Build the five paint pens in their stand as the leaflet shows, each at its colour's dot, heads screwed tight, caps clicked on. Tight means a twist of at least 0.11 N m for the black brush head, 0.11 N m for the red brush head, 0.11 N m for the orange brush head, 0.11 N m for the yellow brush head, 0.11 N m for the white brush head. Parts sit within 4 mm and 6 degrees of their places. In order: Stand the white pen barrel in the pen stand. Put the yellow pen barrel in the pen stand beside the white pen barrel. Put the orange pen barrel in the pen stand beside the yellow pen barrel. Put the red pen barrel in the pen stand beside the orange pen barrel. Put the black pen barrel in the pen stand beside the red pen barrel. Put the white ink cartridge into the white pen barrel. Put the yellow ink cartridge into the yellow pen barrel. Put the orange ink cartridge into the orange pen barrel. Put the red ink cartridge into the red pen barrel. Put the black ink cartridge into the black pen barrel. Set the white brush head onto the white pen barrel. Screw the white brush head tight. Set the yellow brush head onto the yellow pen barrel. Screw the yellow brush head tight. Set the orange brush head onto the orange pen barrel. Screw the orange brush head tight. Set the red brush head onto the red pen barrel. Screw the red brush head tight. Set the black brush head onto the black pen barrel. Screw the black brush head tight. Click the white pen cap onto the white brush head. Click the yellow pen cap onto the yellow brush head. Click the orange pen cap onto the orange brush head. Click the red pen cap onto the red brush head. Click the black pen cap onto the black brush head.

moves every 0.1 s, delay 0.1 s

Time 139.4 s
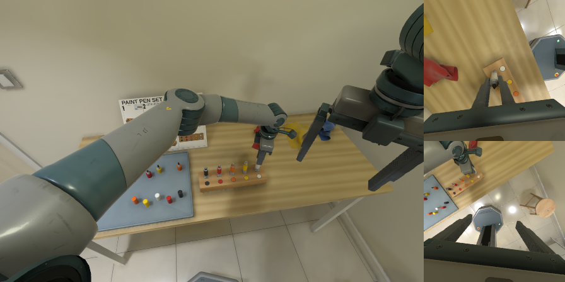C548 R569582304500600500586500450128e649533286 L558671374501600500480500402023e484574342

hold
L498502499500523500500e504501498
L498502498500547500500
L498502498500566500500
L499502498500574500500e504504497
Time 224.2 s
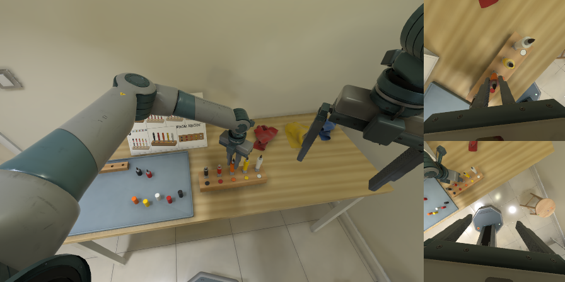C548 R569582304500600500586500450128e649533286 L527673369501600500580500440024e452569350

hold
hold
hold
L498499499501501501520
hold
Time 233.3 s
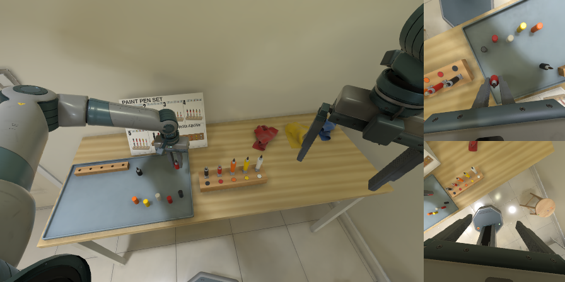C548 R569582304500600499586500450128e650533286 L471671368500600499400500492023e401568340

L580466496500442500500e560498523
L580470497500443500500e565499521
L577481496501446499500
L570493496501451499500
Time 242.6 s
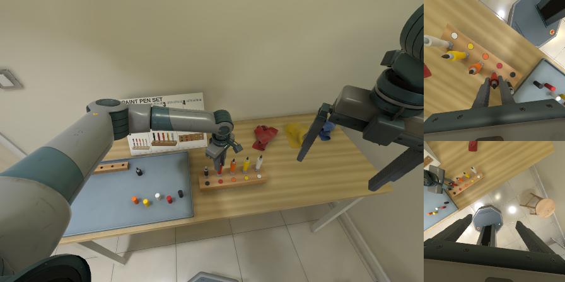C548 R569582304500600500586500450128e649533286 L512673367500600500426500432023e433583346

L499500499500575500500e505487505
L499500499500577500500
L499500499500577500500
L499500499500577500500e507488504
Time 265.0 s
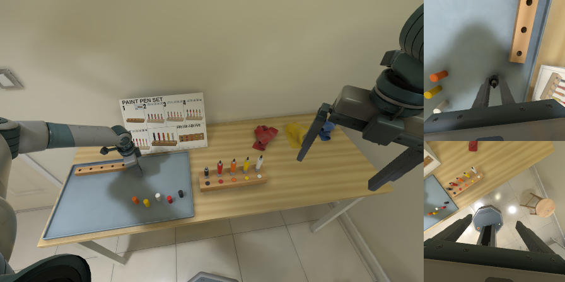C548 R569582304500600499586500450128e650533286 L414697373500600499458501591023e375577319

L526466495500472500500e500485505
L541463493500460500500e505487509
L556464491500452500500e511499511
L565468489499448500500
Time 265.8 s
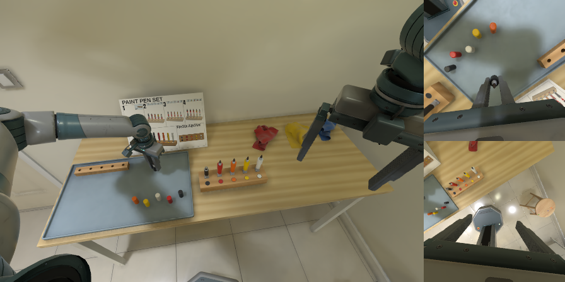C548 R569582304500600499586500450128e650533286 L444679370500600500403500523023e382575327

L575472490500442500500e543507527
L576473491500442500500e548506528
L577474492500442500500e553507528
L577476492500443499500e556509526
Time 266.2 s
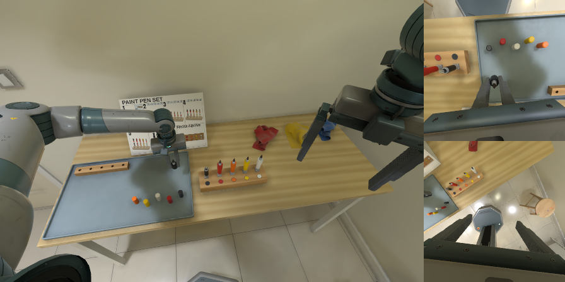C548 R569582304500600499586500450128e650533286 L468670367500600500408500461023e396577335

L573480492500445499500e556511522
L567486491500450499500e554512518
L553495492500459499500
L538503493500470500500
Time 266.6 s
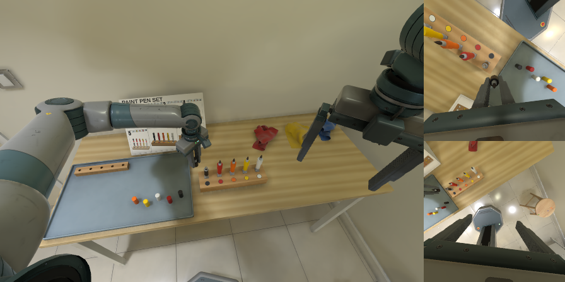C548 R569583304500600499586500450128e649533286 L493665365500600500450500414023e412581342

L521506496500482500500
hold
L503502499501496499500
hold
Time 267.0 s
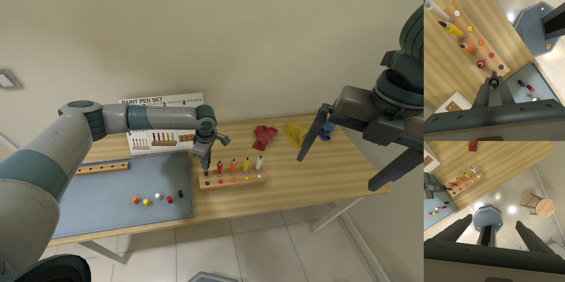C548 R569583304500600499586500450128e649533286 L498666364500600499463500407023e417584342

hold
L499499499500500500500
hold
L497499500
L495500501
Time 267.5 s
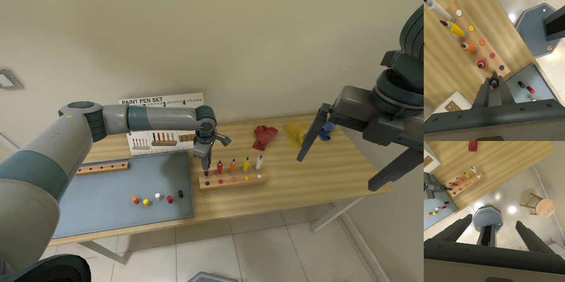C548 R569583304500600499586500450128e649533286 L498667364501600500464500407023e417584342

L494502500
L495505499
L497511499
L498516499
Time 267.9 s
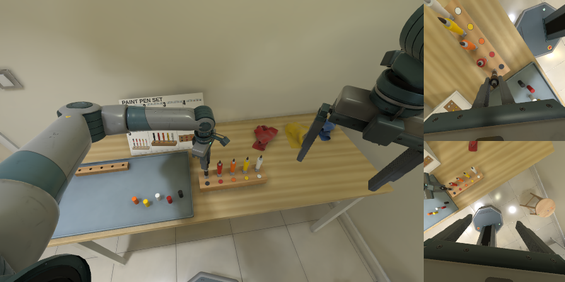C548 R569583304500600499586500450128e649533286 L497668365501600500464500407023e416584342

L499515499
hold
hold
hold
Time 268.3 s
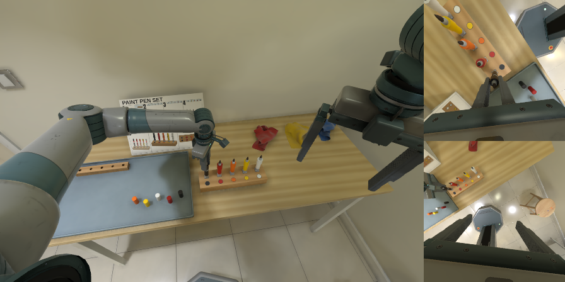C548 R569583305500600500586500450128e649534287 L497670365501600500464501407023e416586342

hold
L497502498
L496495498
L496488498
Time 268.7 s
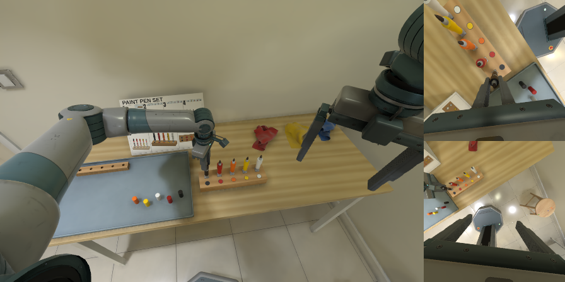C548 R569583305500600499586500450128e649534287 L497670365501600500464500407023e416585342

L497482498e499488504
L499483498
hold
hold
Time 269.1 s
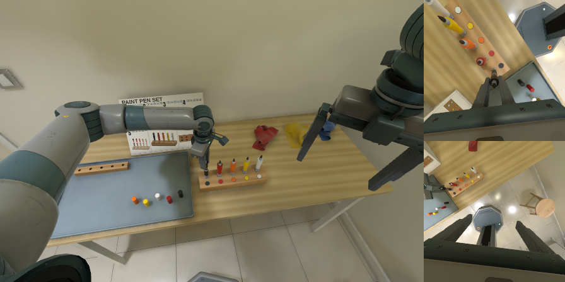C548 R569582304500600499586500450128e649533286 L496665364501600500464500407023e415582342

hold
hold
hold
hold
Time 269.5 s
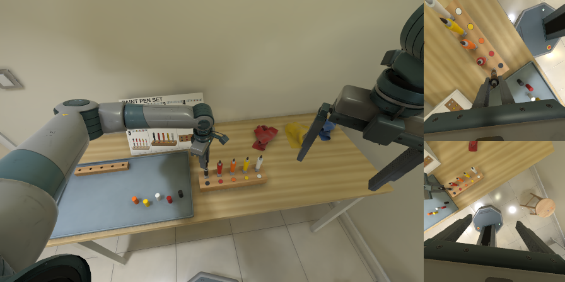C548 R569582304500600499586500450128e649533286 L496665364501600500464500407023e415582342

hold
L498499499
L498499499
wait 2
L501500499
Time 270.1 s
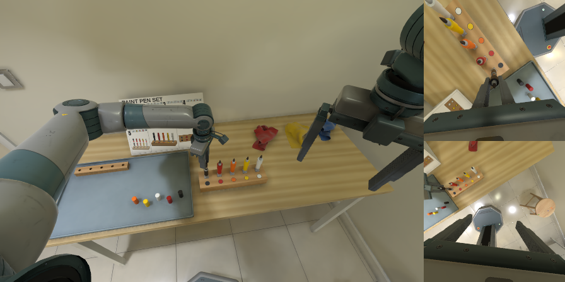C548 R569582304500600499586500450128e649533286 L496665364501600500464500407023e415582342

L502501499
L502503499
L501505499
L500506499
L499508499
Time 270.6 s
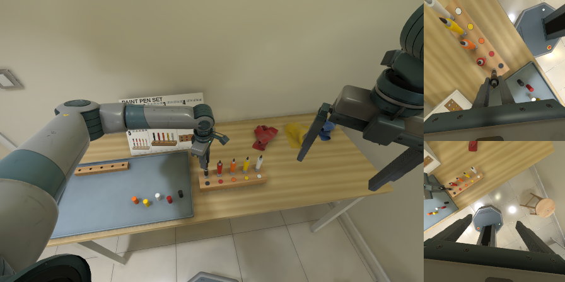C548 R569582304500600499586500450128e649533286 L496666364501600500464500407023e416583342

L499512499
L499516498
L499514498
hold
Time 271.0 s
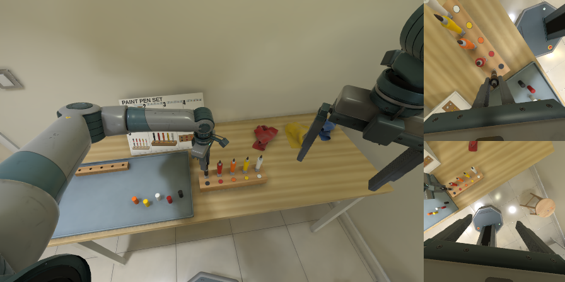C548 R569582304500600499586500450128e649533286 L497669365501600500464500407023e416585342

L498508498
hold
hold
L498500499
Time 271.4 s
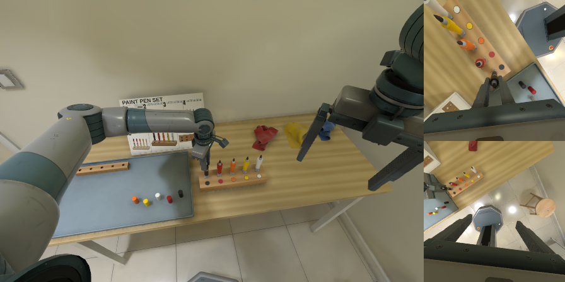C548 R569582305500600500586500450128e649534287 L497670365502600500464501407023e416585342

L498492499
L498483498
L499476498
L499479498
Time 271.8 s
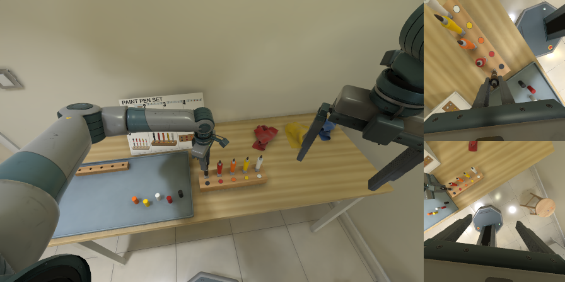C548 R569582304500600499586500450128e649533286 L496667364501600500464500407023e415583342

hold
hold
hold
hold
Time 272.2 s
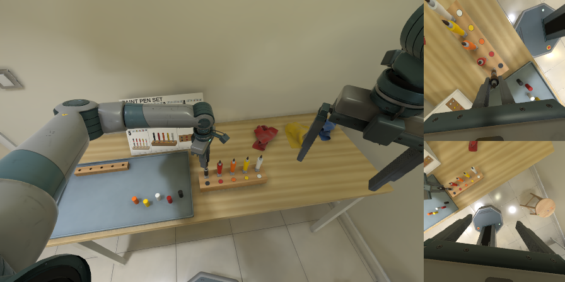C548 R569582304500600500586500450128e649533286 L496663364501600500464500407023e415582342

hold
L501504500
L502509500
L502510500
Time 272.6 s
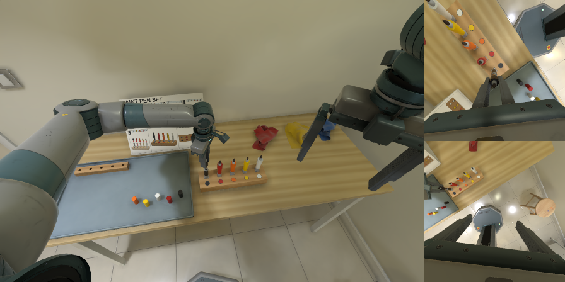C548 R569582304500600499586500450128e649533286 L497664365501600500464500407023e416583342

hold
hold
hold
hold
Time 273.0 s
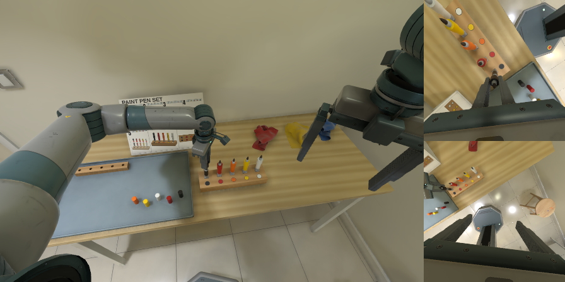C548 R569582304500600499586500450128e649533286 L497666365501600500464500407023e416584342

L500500498
L500501497
L500503497
L499506498
L499512499e504504500
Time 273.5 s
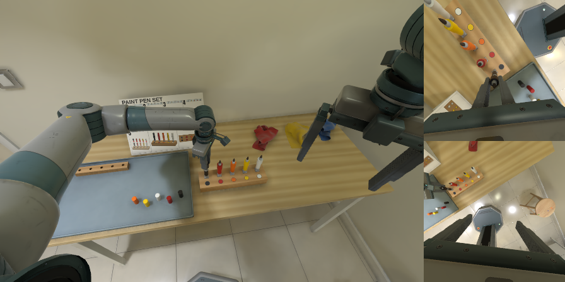C548 R569582304500600499586500450128e649533286 L497667364501600500464500407023e416584342

L498517499
L499514499
L498509499
L499503499
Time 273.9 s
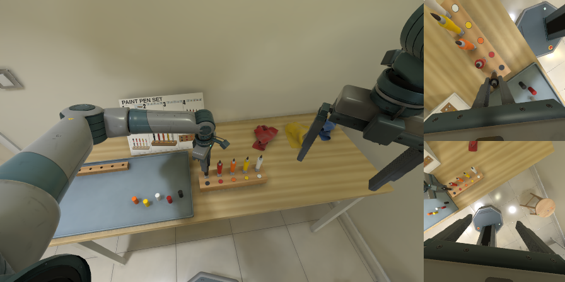C548 R569582304500600500586500450128e649533286 L497671365501600500464500407023e417586342

hold
hold
hold
L499502499500523500500
L499502499500547500500
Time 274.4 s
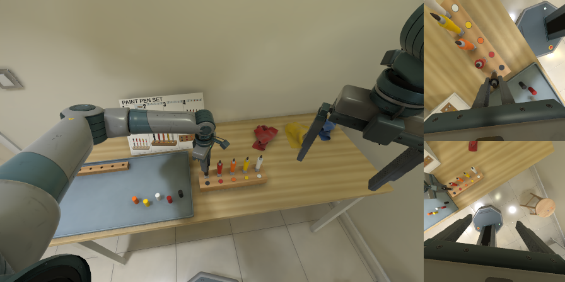C548 R569582305500600500586500450128e649533286 L497671365501600500463500407023e417585342

L499502499500566500500e503487505
L499502499500574500500
L499502498500577500500
L499502498500578500500e505486506
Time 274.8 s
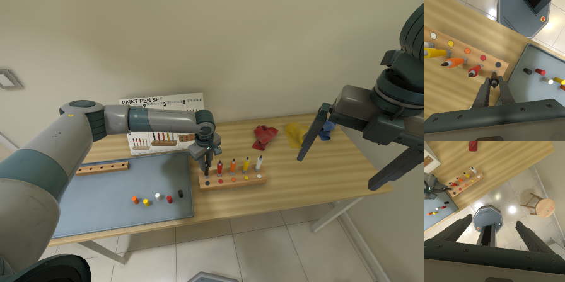C548 R569582304500600499586500450128e649533286 L497671365501600500408500460023e418581343

L499502498500578500500
L498502498500578500500
L498502498500578500500e505486505
L498501499500578501500
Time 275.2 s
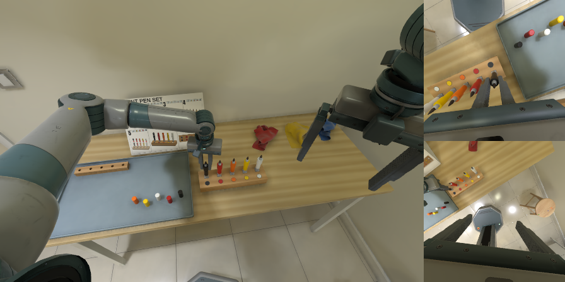C548 R569582304500600500586500450128e649533286 L497671365501600500405501533023e418577345

L498501499500578501500
L498502499500578501500
L498502499500578501500e509488505
L498501499501578501500
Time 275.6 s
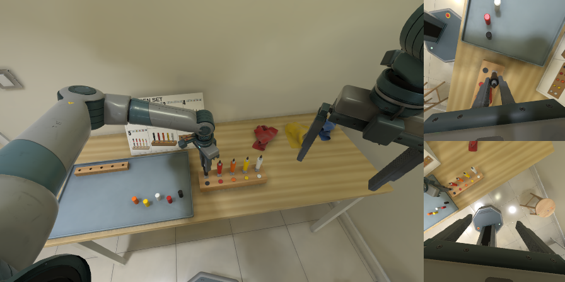C548 R569582304500600500586500450128e649533286 L497671365500600499462501593023e420573346

L498501499501578501500
L498501499501578500500e507489504
L498501499501578500500
L498501500501578500500
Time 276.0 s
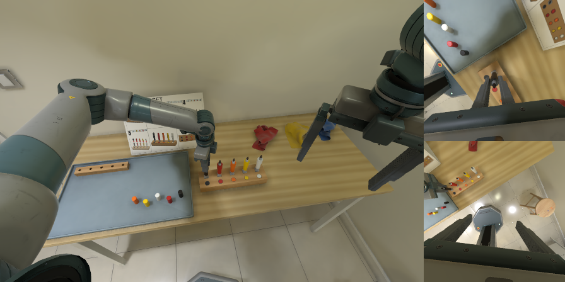C548 R569582304500600499586500450128e649533286 L497671364500600500554500584023e421569347

L498501500501579500500e507491503
L499501500501579500500
L499501501501578500500
L499501501501578500500e508491503
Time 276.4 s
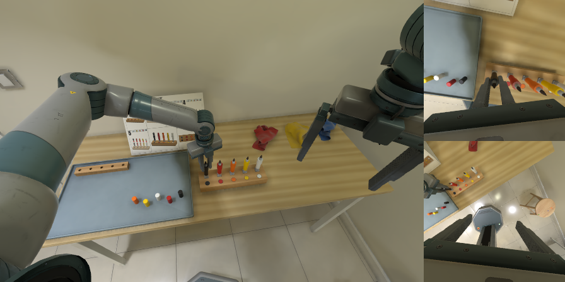C548 R569582304500600500586500450128e649533286 L497672364500600500597500525023e423566348

L499501501501578500500
L498501501501578500500
L498501500501577499500e505492502
L498501500501562499500
